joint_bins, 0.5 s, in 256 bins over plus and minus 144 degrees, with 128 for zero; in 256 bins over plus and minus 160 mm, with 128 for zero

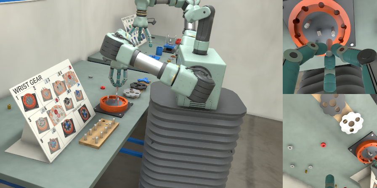R joints 8 133 3 113 -78 101 77, 311 -420 295, 0 0 -100, 0 100 0, 142, tips 0 -82 147, 71 41 147, -71 41 147. L joints 107 -6 -94 92 -105 101 -22, 387 -133 129, 0 0 -100, 6 -100 0, 7, tips 0 11 146, 11 -7 147, -9 -5 146. Torso joints 316. Base. Camera 262 1250 676, 0 -92 -39, -99 -4 11

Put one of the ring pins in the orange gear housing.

128 128 128 128 128 128 128 255 128 128 128 128 128 128 128 128 128 124 125 126 126 125 126 130 0 128 128 128 128 129 128 128 128 128 128 128 128 128
